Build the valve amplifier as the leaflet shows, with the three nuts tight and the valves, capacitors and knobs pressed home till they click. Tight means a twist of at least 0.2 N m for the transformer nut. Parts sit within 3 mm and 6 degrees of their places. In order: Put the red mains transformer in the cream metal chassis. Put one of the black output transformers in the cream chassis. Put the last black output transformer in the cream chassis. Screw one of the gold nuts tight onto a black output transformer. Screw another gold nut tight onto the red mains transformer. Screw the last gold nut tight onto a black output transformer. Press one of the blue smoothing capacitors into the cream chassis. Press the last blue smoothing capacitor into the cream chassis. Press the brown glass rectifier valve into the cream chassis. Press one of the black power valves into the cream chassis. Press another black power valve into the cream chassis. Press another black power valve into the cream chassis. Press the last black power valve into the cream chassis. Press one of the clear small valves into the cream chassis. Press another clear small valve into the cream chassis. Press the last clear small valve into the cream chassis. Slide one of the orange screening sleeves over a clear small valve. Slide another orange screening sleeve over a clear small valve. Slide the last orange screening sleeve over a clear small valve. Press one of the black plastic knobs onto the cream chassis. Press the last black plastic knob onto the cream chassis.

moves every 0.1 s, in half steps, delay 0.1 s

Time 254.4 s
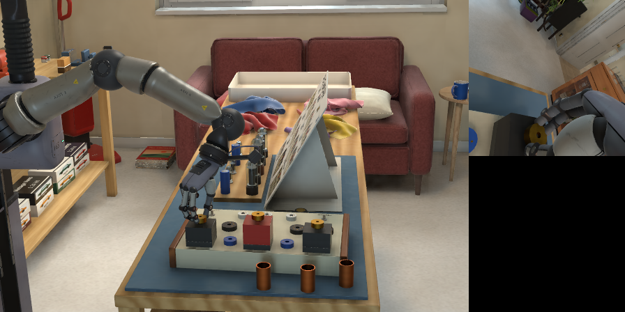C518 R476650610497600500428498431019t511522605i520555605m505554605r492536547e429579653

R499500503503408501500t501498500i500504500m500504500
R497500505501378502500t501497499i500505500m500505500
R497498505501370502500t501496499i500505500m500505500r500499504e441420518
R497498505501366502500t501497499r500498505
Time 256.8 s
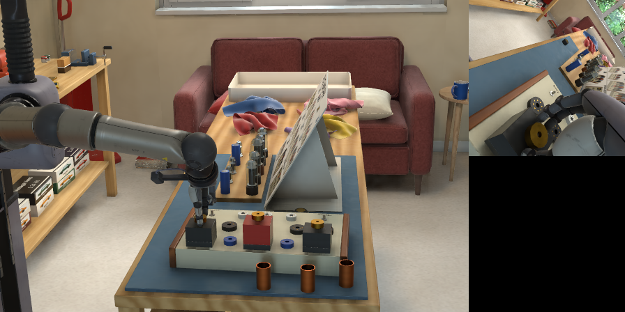C518 R479650610504600501499499600034t512516604i520562605m505563605r492533556e410597605

hold
hold
R498498501t500504500i500495500m500493500
R496498501m500491500
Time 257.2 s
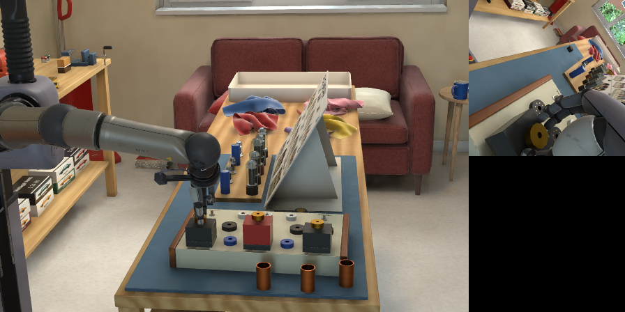C518 R478650610503600501496499600034t512516604i520562605m505563605r492533556e411597606

R496498501500502500500t500504500i500495500m500496500
R496498501500510500500t500503500i500495500m500496500
R498498501498546501500t500503500m500501500
R498498501497588499500t500504500
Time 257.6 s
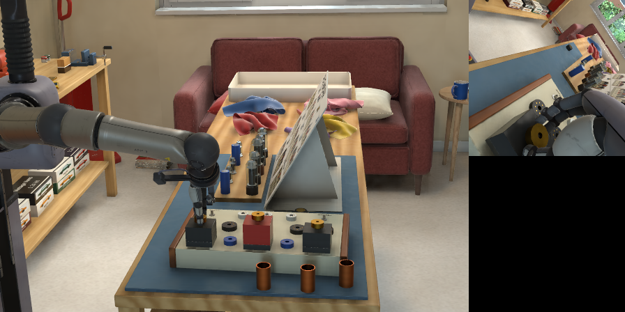C518 R478650610503600501499499600023t512520604i520556605m505556605r492533556e411597606

R498498501499618498500t501505499i500497499m500497499
R496498501501630497500t502517495i499490497m500489496r500500498e384478448
R499498503501632497500t503528488i497483494m499483493
R501498502501630497500t504530486i497482493m499482492r500500497
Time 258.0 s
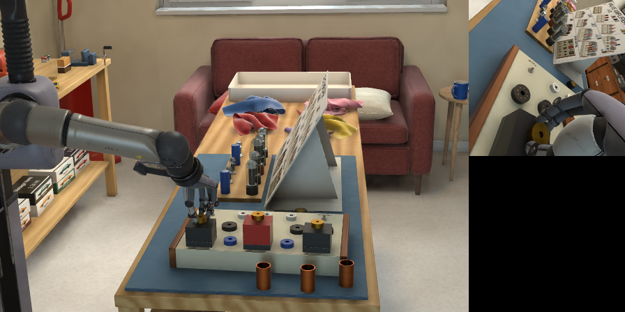C518 R478651609502600497562501579018t513525604i521555605m506556605r492534555e395592597

R501496504501624496500i497481493m499481492
R501496504501616496500t503528487i497483493m500483492r500500498
R501496502499608498500t502526489i497485495m499484494r500500498
R498496501501600497500t501523491i498488496m499487495r500500498e568350652
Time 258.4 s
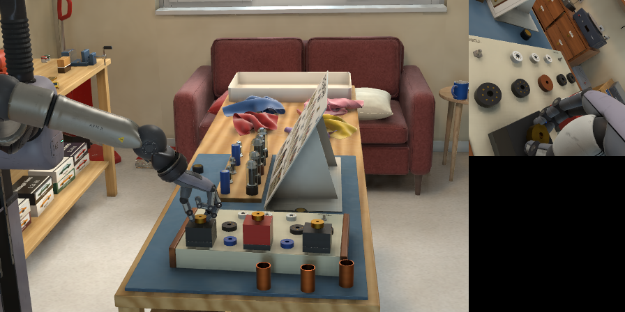C518 R478651609501600495598500518017t513524604i520553605m506555605r492534552e386580599

R497496499499594498500t501518494i499491497m499490496r500500498
R499498496501598497500t500509497i499494498m500493497r500500498e599418707
R499498496499610498500t500508498i498495499m500493498r500500498
R499496498499622498500t500508498r500501498e587496684
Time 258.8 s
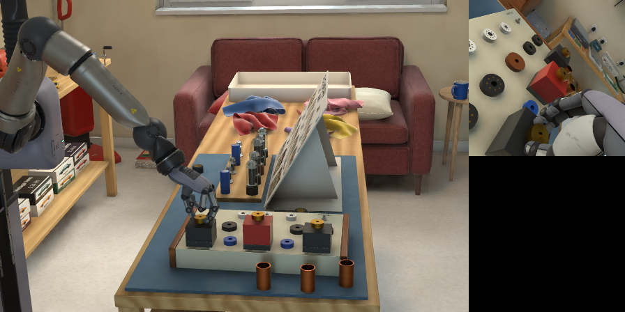C518 R478651609499600496592499461019t513523604i521554605m505555605r492534549e399557628

R497496499497630499500t500513497i498493498m500492497
R497498499499632498500t500514496i499492498e559536588
R496498499499634498500t500516496i499492498m499492497r500501499
R496498501500634500500t499515496i499493498e557558525
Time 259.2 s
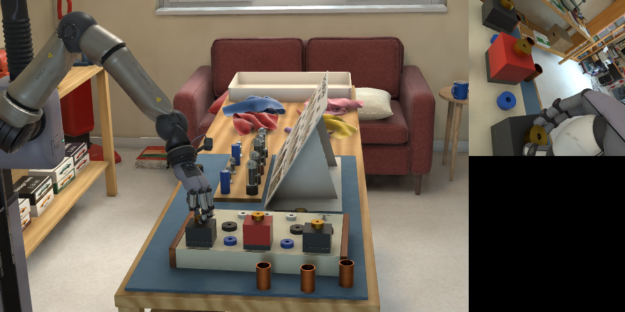C518 R478650608497600497540498408019t513522604i520553605m506554605r492535548e413559655

R496498501500634500500i499494498
R497498503500634500500t500513497i499496499m500495498r499501500
R497498503500634500500t501512497i499497499
R495500504502614499500t503511497i499498499m500495498
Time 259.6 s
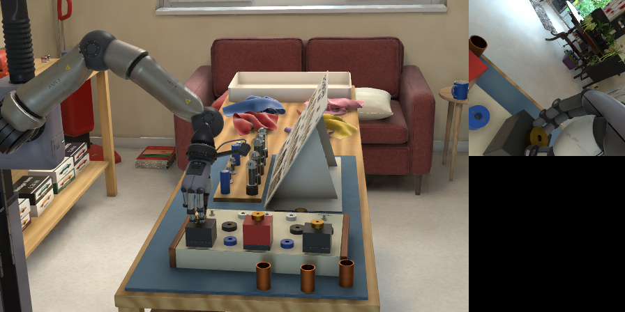C518 R477650609497600499462498408019t510521604i520551605m505554606r491536547e423569659

R495500504503572501500t504509498i500499499m500495498
Rt505507499
Rt506511498i499498500m500493498
Rt507515497i498495499m499492497
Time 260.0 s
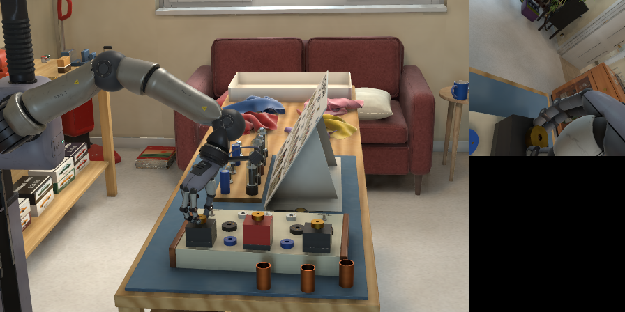C518 R477650609496600501428498431020t509521604i521553605m506555606r491536547e429580654

Rt506517496i498492498m499492497
R501498502t503509498i499495499m500496499
R501498502500498500500t499500500i500499500m501500500
R501498504500478500500t499498500i500501500m501502500e491482505
R501500504500440500500t500497500i500502500m500503500
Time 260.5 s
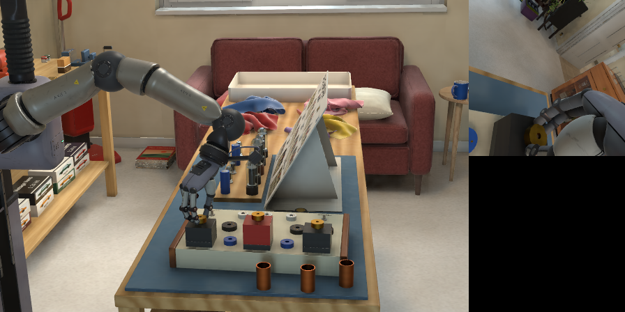C518 R476650609496600501428498431020t510522604i520554606m506554606r491536547e429580654

R499498504500402500500t500496500i500504500m500504500
R499496504500380500500t501494500i500508500m500507500r500499502
R497496503500374500500t502496500i500506499r500499504e440420516
R497496503500374500500t502498500r500499504
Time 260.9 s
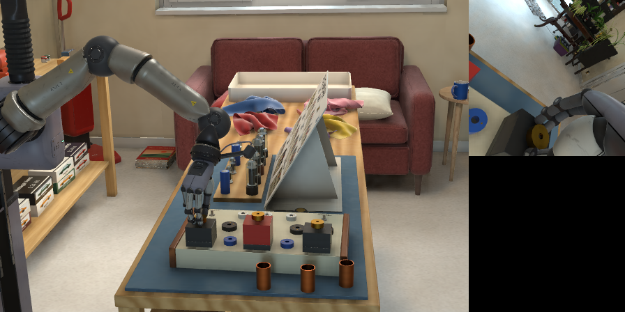C518 R477650609496600500467498406029t510517605i520559606m506559606r491536548e424571658

R497498503500374500500m500501500r501499505
R499498504500374500500t501500500
R497498505500372500500r500499503
R499498504502372499500
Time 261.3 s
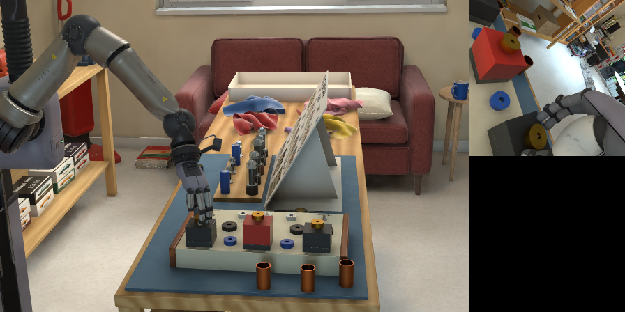C518 R477650608497600496541498409035t512515604i520563605m506563606r492534553e414559657

R499498503502392499500r500500501
R501498502501434497500r500500501
R501498502499470498500
hold
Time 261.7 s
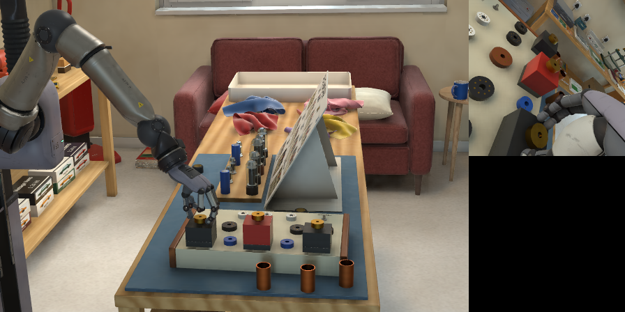C518 R478650609499600496588499453035t512515604i520563605m506563606r492534555e404555639

hold
hold
R500500500500502500500t500508500i500493500m500494499
R501502502500504500500t500511500i500490500
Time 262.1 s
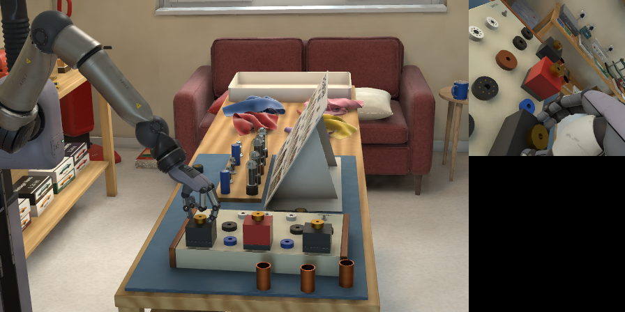C518 R478650609500600495590498456035t512515604i520563605m506563606r491534555e404556638

Rt500505500i500495500m500494500
R499498504500508500500t500502500i499495500m500495500
R501498502500526500500t501499500m500495500e515500533
R500498500500548500500t502513497i499494499m499495498r500500499
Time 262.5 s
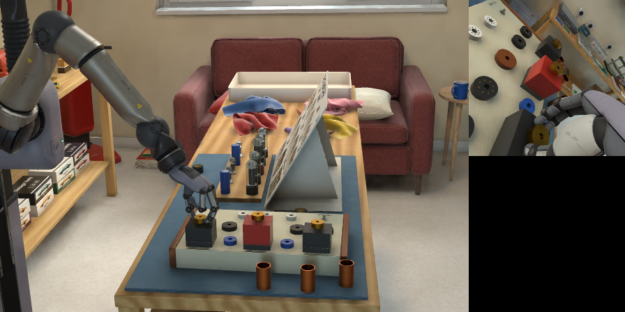C518 R478651609499600495589498454022t512522605i520555605m506557606r491534555e405556639

R501498502500562500500t503527490i498489496m499489495r500500497
R498498501500568500500t505535483i498485494m499485492
R500498500500570500500t506532485i498487494
R497498499500570500500i498486495m499483492r500500498
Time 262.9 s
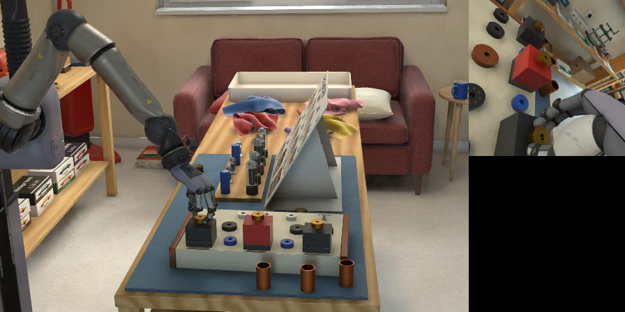C518 R478651609498600496570499429017t509524604i520552605m506557605r491534553e410557650

R497498499498570501500t508530487i497488496r500500498
R497498497498570501500t510528488i497490496m498483493r500500498
R497498497498572501500t511525491i498492497m497486495r500500498
R495498497500572500500t512521493i498494498m497488496r500501498
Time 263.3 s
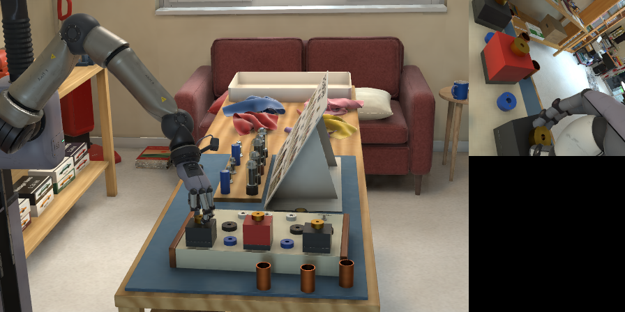C518 R478651609497600497536498407017t506525604i520551605m508557605r491534551e415560657

R495498497500572500500t513519494i499495498m497488496r500501498
R495498497500572500500t514517495i498496499m499490496r500501498e530536496
R495498497500572500500t514515496i498496499
R491500497501572502500t507514496m499488495r500501499
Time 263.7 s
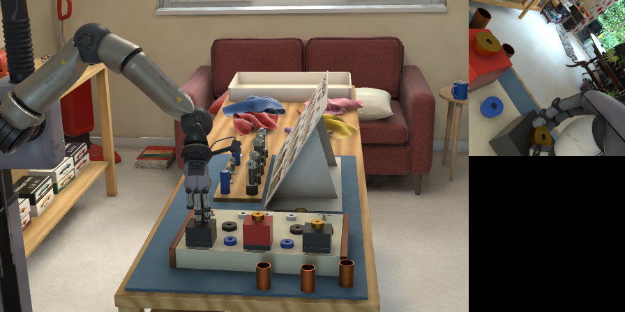C518 R478651609496600498494498400015t512526604i521550604m505558606r491535548e421566659

R487498500501572502500t499512496i499496499m499485494r500501499
R489496504501566502500t495510496i499495498
R489498506501548502500i499496498
Rt495511496i499498499m499490496
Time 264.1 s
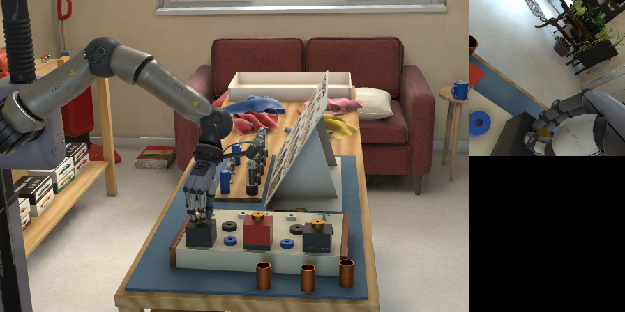C518 R478651608496600500455498411010t519530603i520548604m506556605r491536547e426574657

Rt496511496m499488495
hold
hold
R487498506t498506498i500499500m499493498
Rt501500500i500499500m499500500
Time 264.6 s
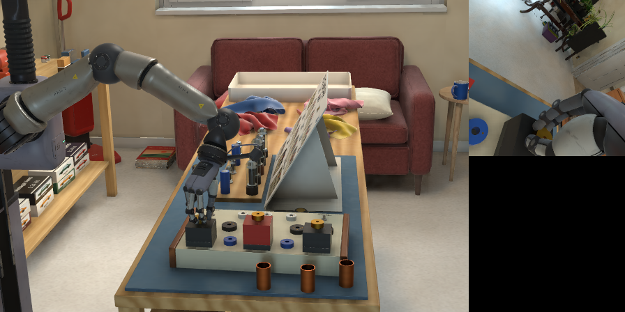C518 R478651608496600500445498416011t517529603i519548604m506557605r491536547e427576656

Rt500499500i500501500m500501500
Rt499498500i500503500m500502500
Rt498497500i500503500m500503500
Rt497492500i499509500m500507499r500499502
